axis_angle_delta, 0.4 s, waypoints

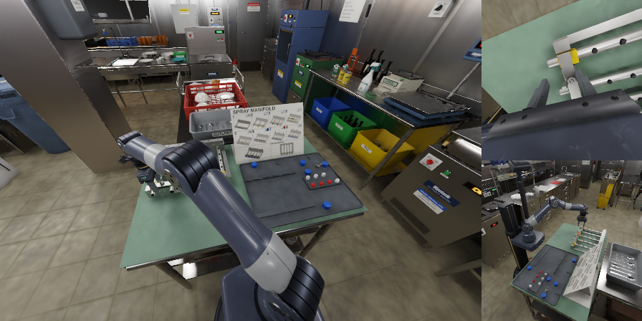R 529 400 96, 0 0 -100, 100 -2 0, 54. Base. Camera 22 137 656, 70 -16 -69, -22 -98 0

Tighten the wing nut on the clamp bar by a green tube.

position: 1.6 -0.6 -0.4; rotation: -0.61 -0.54 -0.58 0.1; gripper: 5.4
base: 0.0 0.0 0.0
